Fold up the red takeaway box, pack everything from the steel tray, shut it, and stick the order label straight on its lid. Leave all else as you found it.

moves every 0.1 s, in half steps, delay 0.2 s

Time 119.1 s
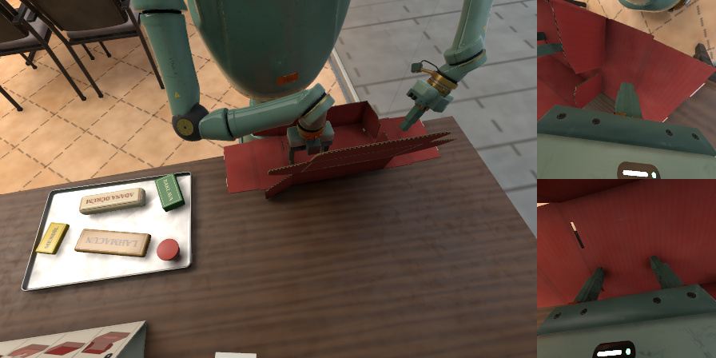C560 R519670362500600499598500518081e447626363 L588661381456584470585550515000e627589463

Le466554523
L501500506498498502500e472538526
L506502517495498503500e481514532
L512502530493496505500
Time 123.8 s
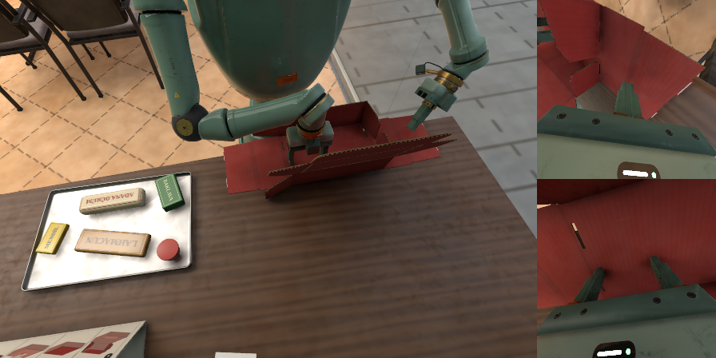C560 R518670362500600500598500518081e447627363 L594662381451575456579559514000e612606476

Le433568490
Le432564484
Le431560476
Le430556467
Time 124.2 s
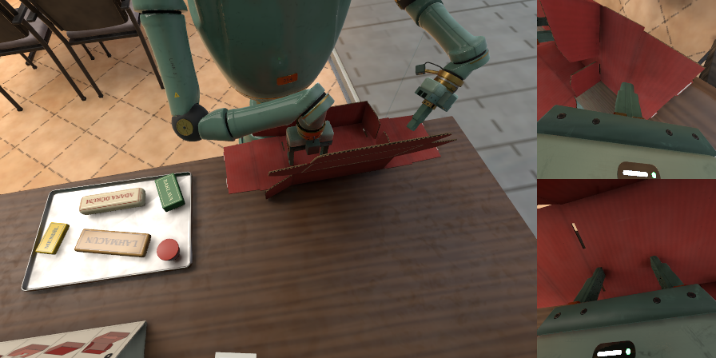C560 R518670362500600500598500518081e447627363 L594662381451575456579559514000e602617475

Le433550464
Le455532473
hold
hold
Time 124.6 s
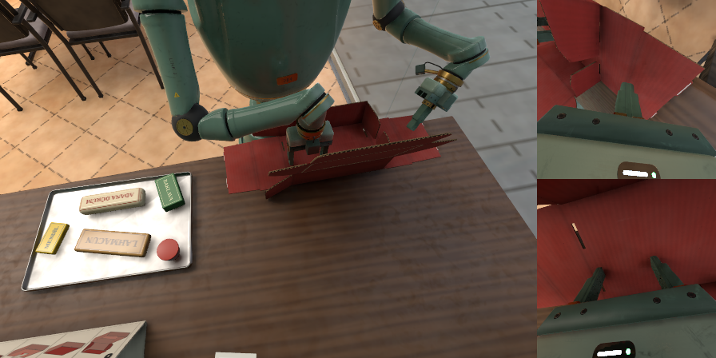C560 R518670362500600500598500518081e447627363 L594662381451575456579560514000e587629469

hold
R500502500
R500508500
R500512500
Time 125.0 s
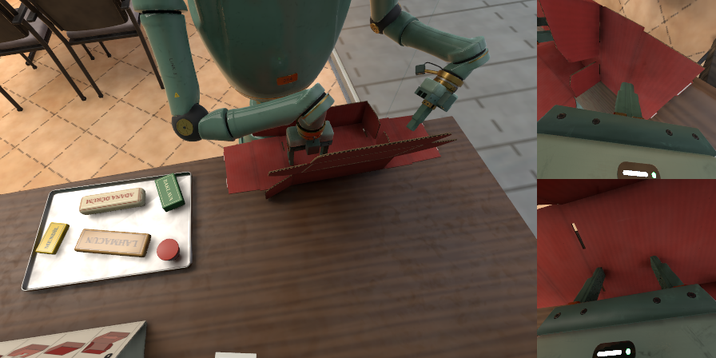C560 R518670362500600500598500518081e447627363 L594662381451576456579559514000e585631468

R500516500
hold
hold
hold
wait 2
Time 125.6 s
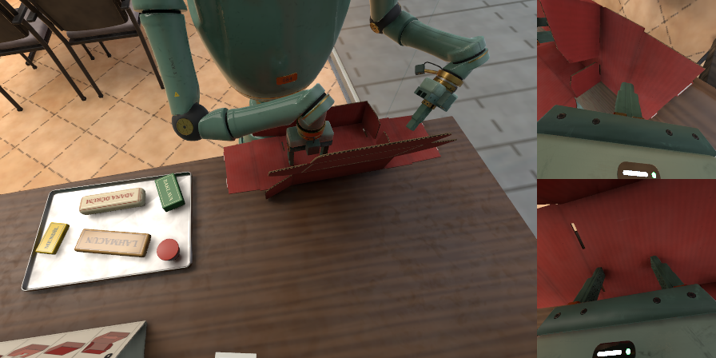C560 R518670362500600499598500518081e447627363 L594662381451576456579559514000e585631468

hold
R500514502
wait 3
L503500509498498502500
L503498519495496505500
L504498531493496507500
L506500539491494509500
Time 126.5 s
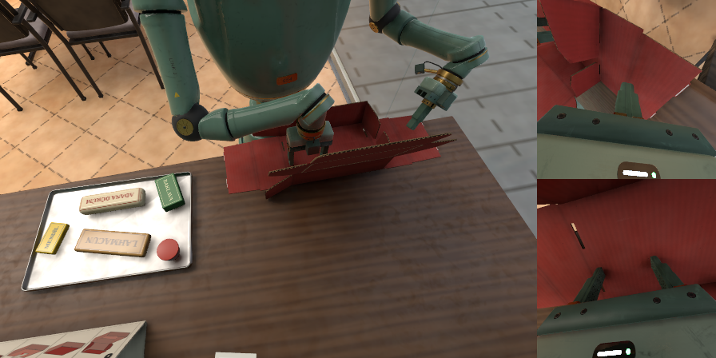C560 R518670362500600499598500518081e447627363 L594662383451574454578561514000e584631470

L508500542490494511500e469498534
L508500540490494511500
L507500531493494509500
L505498523495496505500
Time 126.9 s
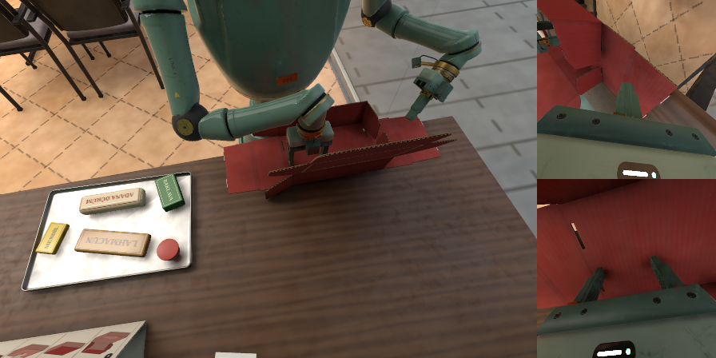C560 R518670362500600499598500518081e447627363 L595662392448567447573567513000e578630477

L502500512
R500516500
hold
hold
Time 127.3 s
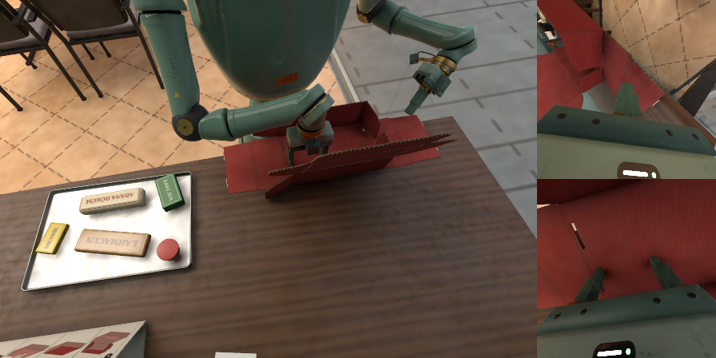C560 R518670362500600499598500518081e447627363 L596662396448564444571569513000e576629480

hold
hold
L502500498
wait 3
L503500509498498502500
L505502521495496503500
L507504531493494505500
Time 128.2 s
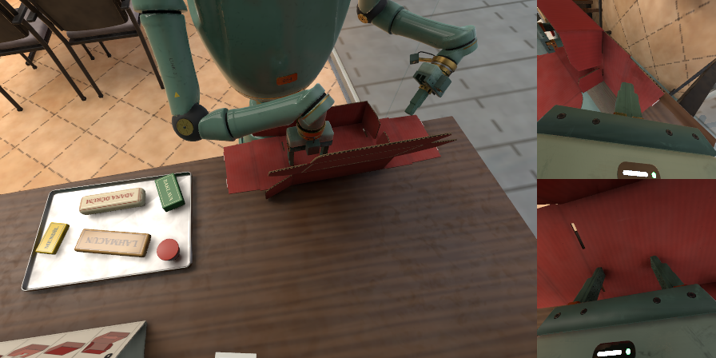C560 R518670362500600500598500518081e447627363 L596662396448564444571569513000e576629480

L509506538491494505500
L509510536491492505500
L508514529493492505500e471502508
L504518517493494505500
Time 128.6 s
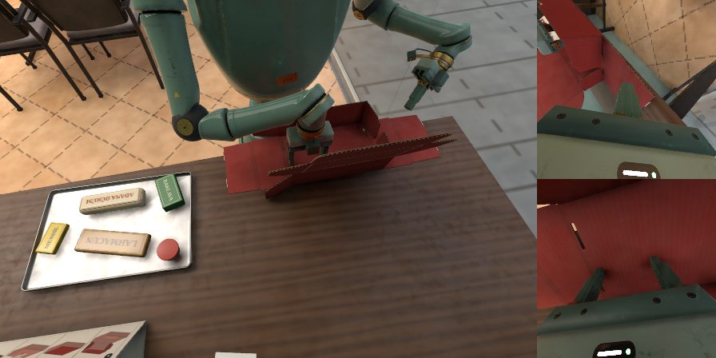C560 R518670362500600500598500518081e447627363 L597663403449559438569572512000e570627485

L501520506493494505500
L502526500495494503500
L502532498497496504500
L501538496497496504500
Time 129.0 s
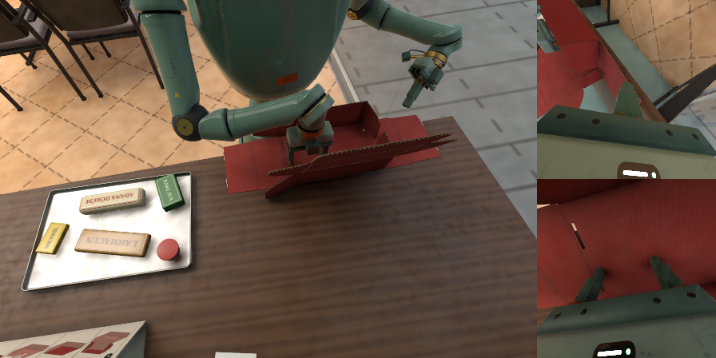C560 R518670362500600500598500518081e447627363 L598666406450554432565575511000e566629483

L501542496497496504500
L500538498497498504500
L500528498498498502500e493510481
L500514498
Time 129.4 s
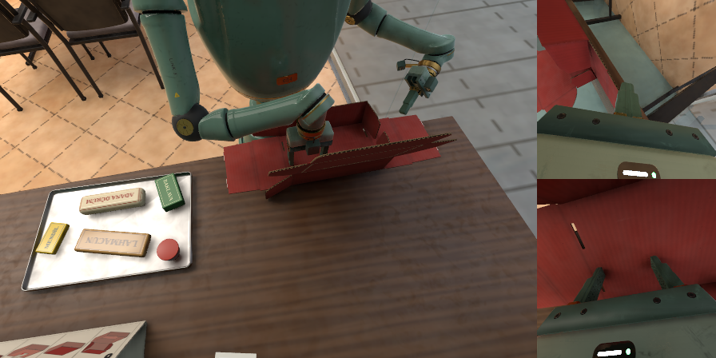C560 R518670362500600500598500518081e447627363 L598675406450551430563577511000e565631479

L500504498
hold
hold
L499502490
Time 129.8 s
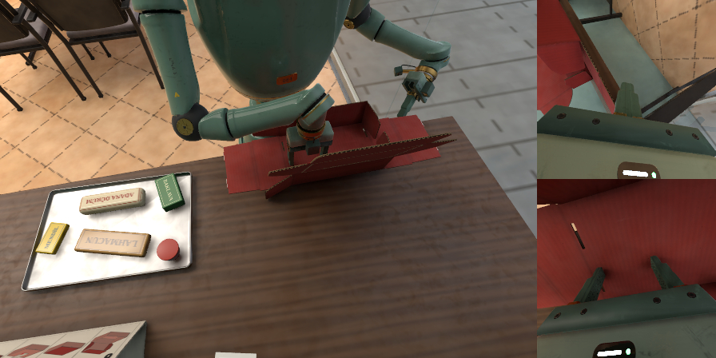C560 R518670362500600500598500518081e447627363 L598677406450550429562577511000e564632478

L499502482
L497502479
L499502480502500502500
L499502480
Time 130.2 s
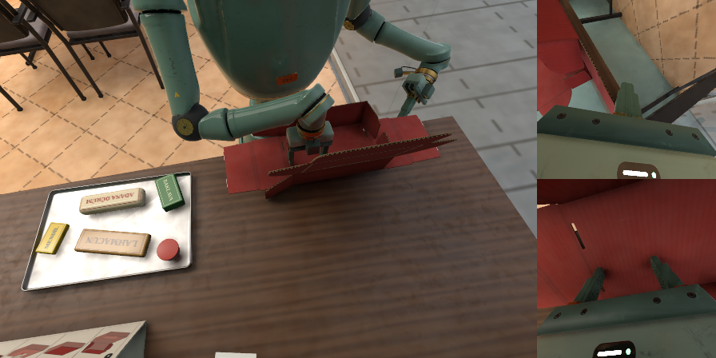C560 R518670362500600500598500518081e447627363 L598678403450550429562577511000e564633476

L499502482
hold
L501500496
hold
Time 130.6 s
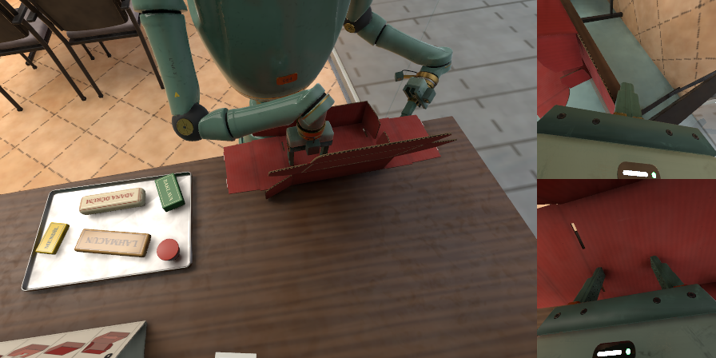C560 R518670362500600500598500518081e447627363 L597678400450550429562578511000e565634474

hold
L502496498
L504492499500502500500
L504486501
L504480501
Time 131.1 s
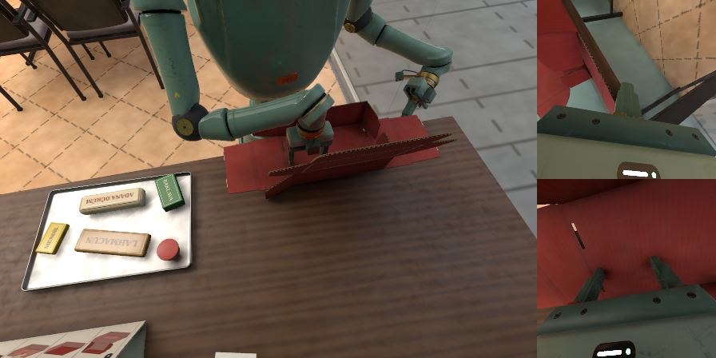C560 R518670362500600499598500518081e447627363 L598677400450550430562578511000e565633475

L504476501502502500500
L504474499e511494508
L503472494504506503500
L503474490505510505500
